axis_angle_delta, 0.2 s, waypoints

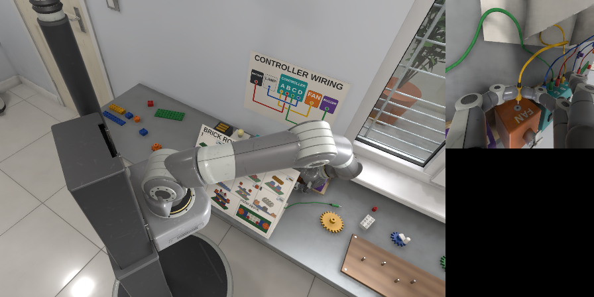R 584 -26 43, -27 55 -79, -34 71 62, 3, tips 0 -15 158, 30 96 175, 0 11 161, -30 95 175. Base. Camera -70 -451 992, 39 56 -73, 85 -52 5

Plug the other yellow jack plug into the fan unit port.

position: 0.4 0.0 0.0; gripper: 0.0; thumb: 0.0 1.7 -1.2; index: 0.0 -0.2 0.1; middle: 0.0 -2.7 -1.9; ring: 0.0 -0.1 0.1
base: 0.0 0.0 0.0
